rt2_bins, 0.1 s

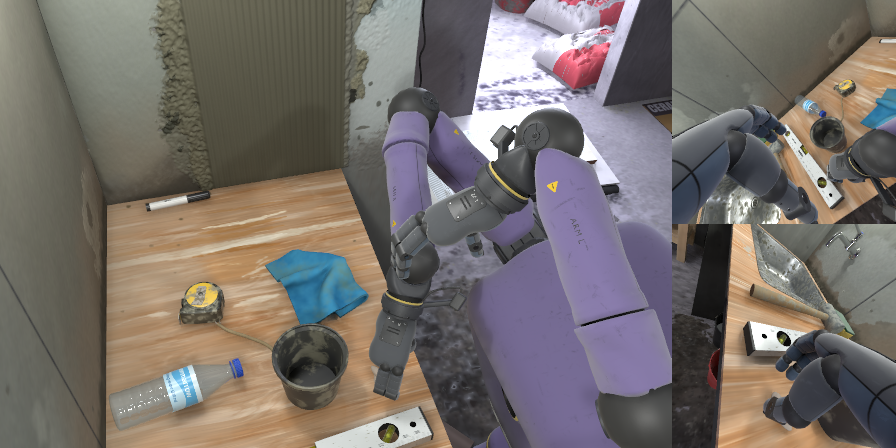R 441 -81 35, 0 -1 -100, 62 78 0, 35, tips 17 15 105, 26 66 106, 7 66 106. L 409 -61 338, 0 0 -100, -100 0 0, 83, tips 17 11 104, 26 -92 107, 7 -92 107. Camera 668 429 933, -17 -69 -71, -97 24 0

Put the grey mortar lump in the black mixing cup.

0 129 126 128 128 128 116 143 128 128 128 128 128 128 128 128 128 128 128 128 128 128 128 0 128 128 128 128 128 128 128 128 128
